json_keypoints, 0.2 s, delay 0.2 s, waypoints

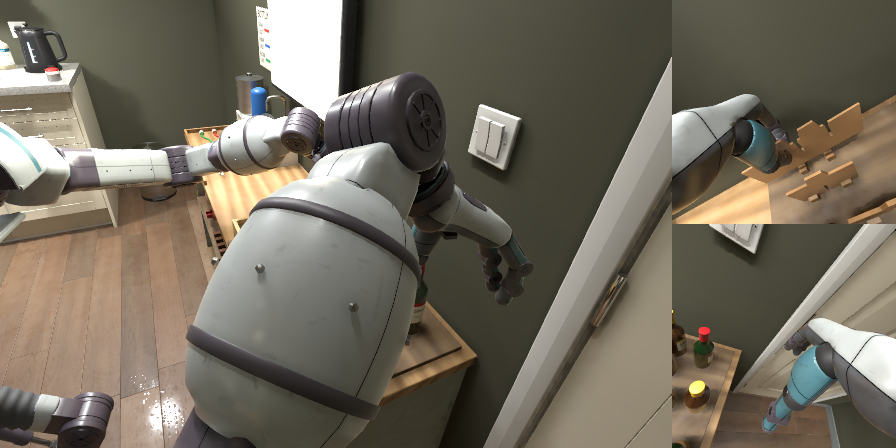R 853 -172 1069, 0 0 -100, 100 0 0, 119, tips 21 -13 152, 30 130 154, 6 130 155. L 842 371 891, 8 2 -100, -96 -27 -8, 0, tips 22 -48 153, 30 -68 154, 6 -68 154. Base. Camera 636 -504 1397, 16 83 -54, 99 -17 4
{"right": {"points": [852.6, -171.8, 1188.7, 783.1, -171.9, 1068.7, 922.1, -171.9, 1068.8], "thumb": [21.3, -13.5, 151.9], "index": [30.0, 129.6, 153.6], "middle": [5.7, 130.2, 154.5]}, "left": {"points": [833.3, 368.4, 1011.1, 832.8, 368.1, 890.7, 852.0, 373.5, 892.2], "thumb": [21.6, -47.7, 152.9], "index": [30.2, -67.7, 154.2], "middle": [5.6, -67.7, 154.1]}, "base": [0.0, 0.0, 0.000]}

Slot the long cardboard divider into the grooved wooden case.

{"right": {"points": [852.4, -172.1, 1188.4, 783.0, -172.1, 1068.3, 922.0, -172.1, 1068.6]}, "left": {"points": [781.0, 357.0, 1091.1, 780.2, 356.7, 970.7, 799.4, 362.0, 972.2], "thumb": [22.4, -58.2, 149.6], "index": [29.8, -62.3, 152.0], "middle": [5.9, -64.2, 152.6]}, "base": [0.5, 0.0, 0.000]}
